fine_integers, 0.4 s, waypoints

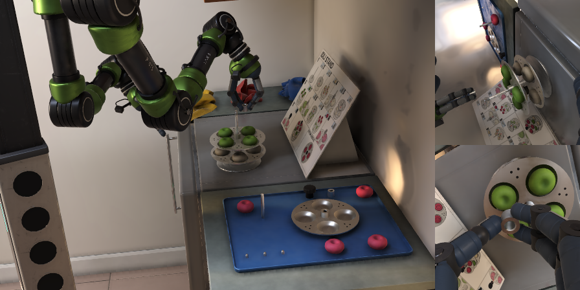R 541 64 1062, -2 2 -100, -74 67 3, 7, tips 0 -13 146, 12 12 147, -12 12 147. L 345 299 985, 18 -92 -35, 30 39 -87, 126, tips 0 75 145, 12 -74 147, -12 -74 147. Base. Camera -230 -1378 1704, 38 82 -42, 89 -45 -7
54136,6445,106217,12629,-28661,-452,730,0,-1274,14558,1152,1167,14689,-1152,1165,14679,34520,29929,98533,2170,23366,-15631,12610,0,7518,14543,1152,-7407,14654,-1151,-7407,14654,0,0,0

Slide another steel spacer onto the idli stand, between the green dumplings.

53905,11916,105009,12644,-28684,-515,0,0,-830,14345,1151,759,14556,-1151,715,14502,34510,29918,98539,2180,23357,-15625,12610,0,7519,14542,1152,-7410,14652,-1151,-7410,14652,-1,-1,2
